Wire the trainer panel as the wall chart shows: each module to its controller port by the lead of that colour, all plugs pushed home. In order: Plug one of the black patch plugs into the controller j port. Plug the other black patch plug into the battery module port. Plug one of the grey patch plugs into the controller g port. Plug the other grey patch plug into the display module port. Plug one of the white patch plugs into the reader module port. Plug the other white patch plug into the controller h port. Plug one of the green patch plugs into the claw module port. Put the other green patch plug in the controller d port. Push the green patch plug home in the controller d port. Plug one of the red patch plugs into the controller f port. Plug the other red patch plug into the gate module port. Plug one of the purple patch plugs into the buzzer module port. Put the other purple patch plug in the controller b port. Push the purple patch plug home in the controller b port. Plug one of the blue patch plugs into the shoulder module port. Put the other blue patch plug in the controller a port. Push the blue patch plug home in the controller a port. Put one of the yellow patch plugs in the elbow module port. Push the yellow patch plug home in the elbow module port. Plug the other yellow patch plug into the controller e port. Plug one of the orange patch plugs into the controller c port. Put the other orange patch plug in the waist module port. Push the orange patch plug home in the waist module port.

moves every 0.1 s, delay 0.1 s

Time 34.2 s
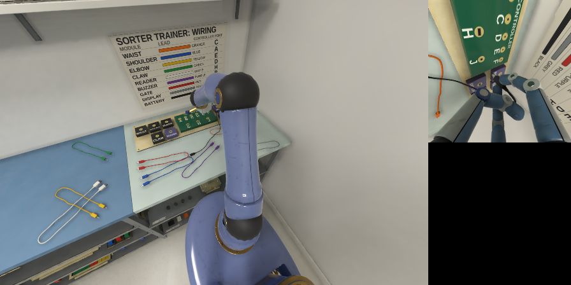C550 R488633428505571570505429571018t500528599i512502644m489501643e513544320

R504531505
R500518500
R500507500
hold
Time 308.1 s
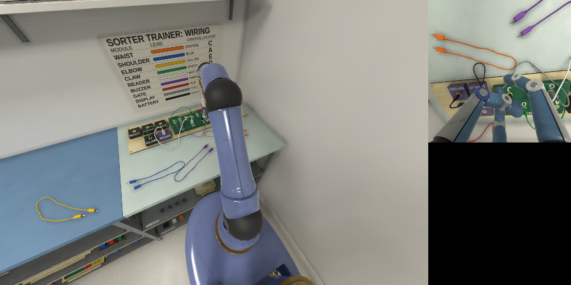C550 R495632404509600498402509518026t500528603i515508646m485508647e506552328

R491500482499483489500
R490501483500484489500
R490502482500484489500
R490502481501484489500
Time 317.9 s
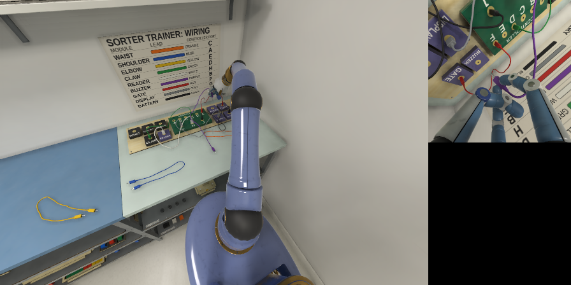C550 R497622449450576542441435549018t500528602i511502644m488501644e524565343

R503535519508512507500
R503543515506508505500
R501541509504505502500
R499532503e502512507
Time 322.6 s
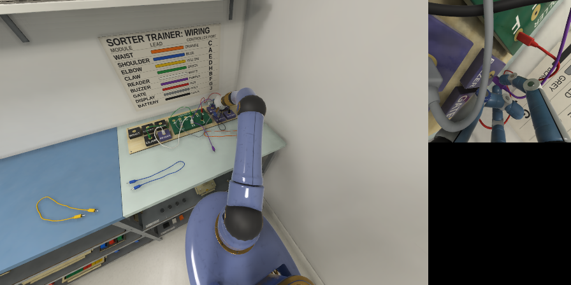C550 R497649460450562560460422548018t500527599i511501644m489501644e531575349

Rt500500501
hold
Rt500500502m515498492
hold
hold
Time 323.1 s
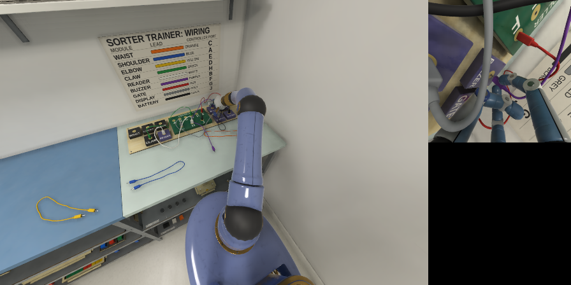C550 R497649460450562560460422548018t500528600i511501643m489500643e531575349

hold
hold
R500503500
R500506501
R500508501
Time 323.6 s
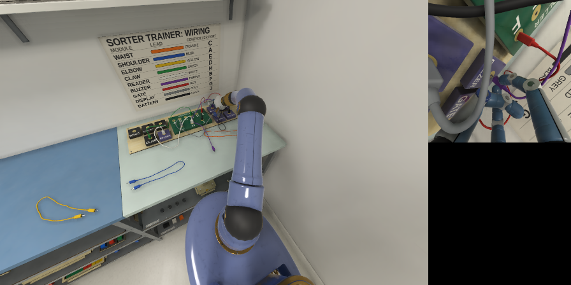C550 R497650460450562560460422548018t500528601i511501643m489500643e531575349

R500508500
R501509499
R500510500
R500510500
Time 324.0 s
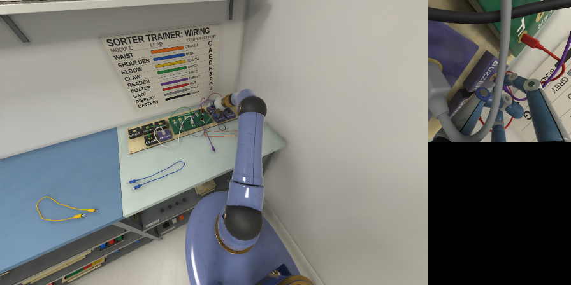C550 R497651460450562561460422547018t500528601i511502643m489502643e532576349

R500510500
R500509500
hold
hold
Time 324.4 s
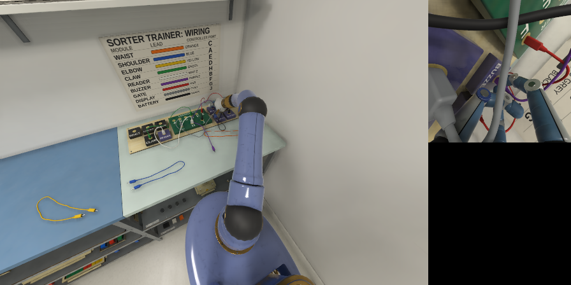C550 R498653460450562561460422548018t500528601i511503643m489503643e533577350

hold
R499500501
R498496502
R498496502
hold
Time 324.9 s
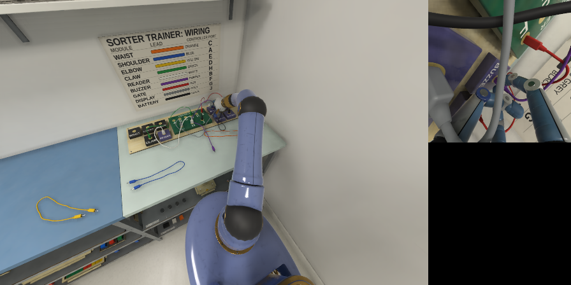C550 R497652459450563560460422548018t500528601i511501643m489501643e532577349

R500498500
hold
Rt500500498i503503499m496503499
Ri506504499m494504499
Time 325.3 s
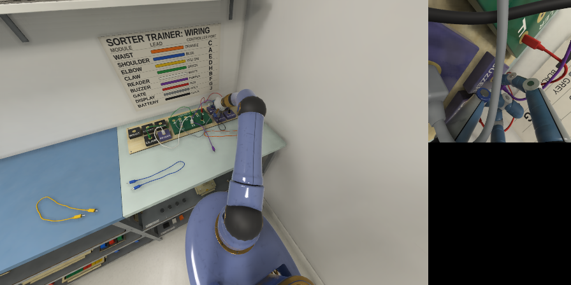C550 R497652460450563560460422548018t500528601i511499643m489499643e532576349

hold
Ri506504499m494504499
Ri504505502m497505502
Rt500500501i499504503m501504503
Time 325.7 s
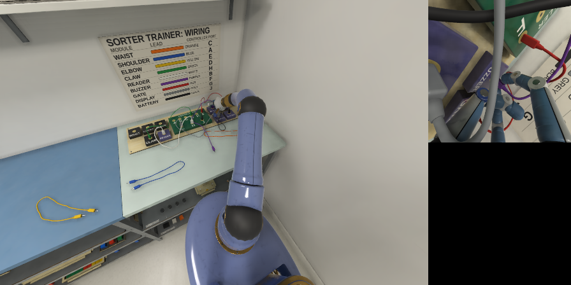C550 R497651460450562560460422548026t500528599i517503641m483503641e532576349

Ri495502502m505502502
Rt500500502i495501502m504501502
Rt500500502i498501502m502501502
hold
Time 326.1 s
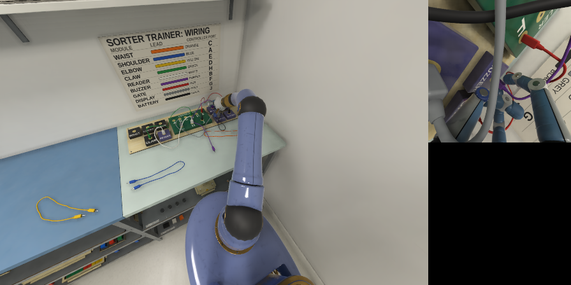C550 R497652460450562560460422548025t500528600i515507644m485507644e532576349

Ri500501502m500501502
Rt500500501i500501501
hold
R501498499
R505491491
R510482482
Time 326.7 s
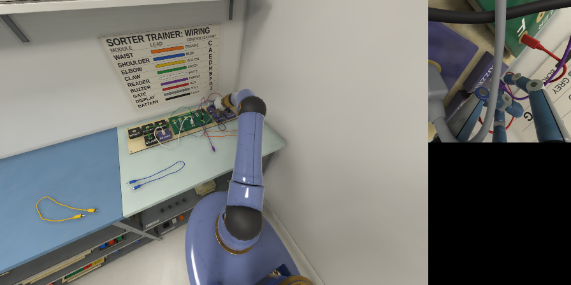C550 R497651459450562560460422548026t500528603i515509647m485508647e532576349

R513472474499500499500
R513467469496500497500
R509470467491501493500
R505476468487502490500
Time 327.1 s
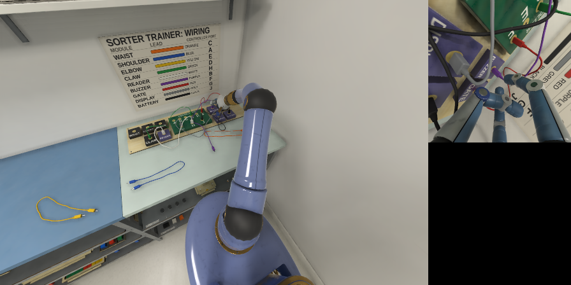C550 R502641450452564559459423549026t500528603i515509647m485508647e534563340

R501482471484502489500
R499485473483503488500
R498489474483503487500
R497492474483503487500
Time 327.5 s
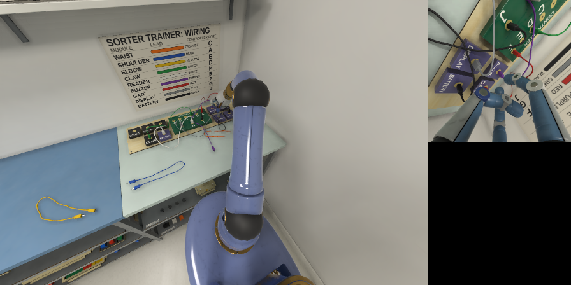C550 R503634437464581546451441564026t500528603i515509647m485508647e522553332

R496493474483503488500
R495494474483503488500
R494496474483503488500
R493497474483503488500
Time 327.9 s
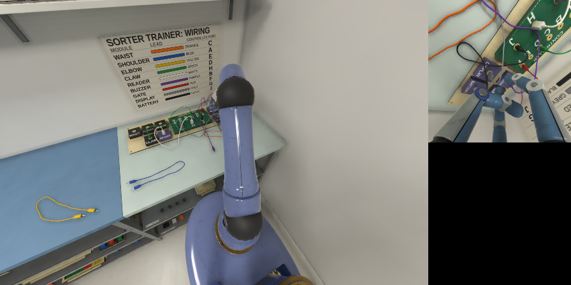C550 R502631425480594527446466577026t500528603i515509647m485508647e512551329

R492498474483503488500
R492498473483503489500
R491499473482503489500
R491501473482503489500
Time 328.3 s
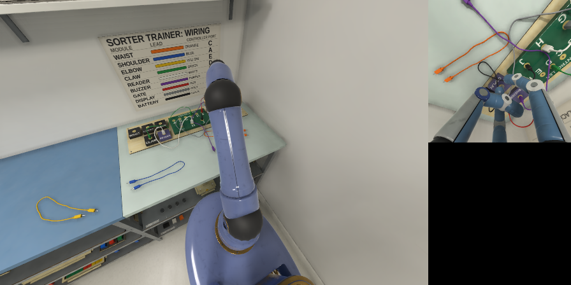C550 R500630414496600505446494584026t500528603i515509647m485508647e505553330

R491502474482503489500
R492504474482503490500
R493507475482503490500
R493510476482503490500
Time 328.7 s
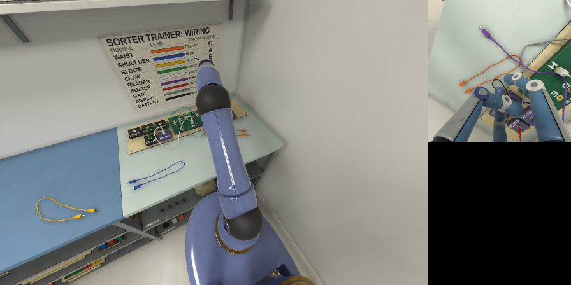C550 R497631402511598481450522584026t500528603i515509647m485508647e499559334

R493513477482503490500
R493516478482503490500
R494521478483503491500
R494526478484503492500
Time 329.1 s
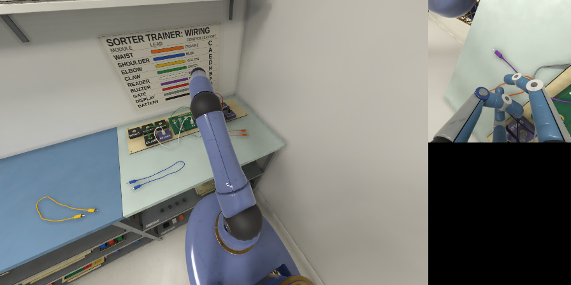C550 R494636392523587457459549577026t500528603i515509647m485508647e494568339

R497528482489502495500e487520508
R499526490494501497500e491514504
R501516495
R501506499
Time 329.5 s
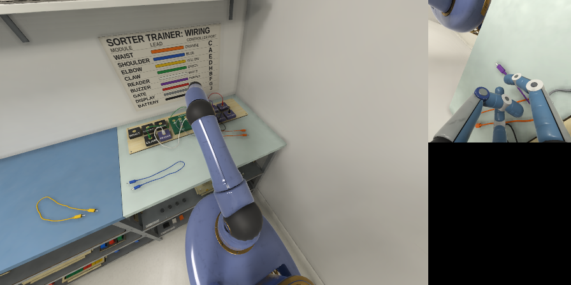C550 R493647384528577442466564569026t500528603i515509647m485508647e489576343

R500500500
hold
hold
R500500500
R501501499
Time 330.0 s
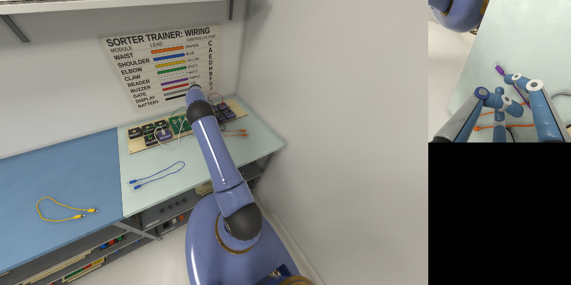C550 R493648384528576442466564569026t500528603i515509647m485508647e489577343

R506507493
R510513486501499501500
R512516482
R511516482
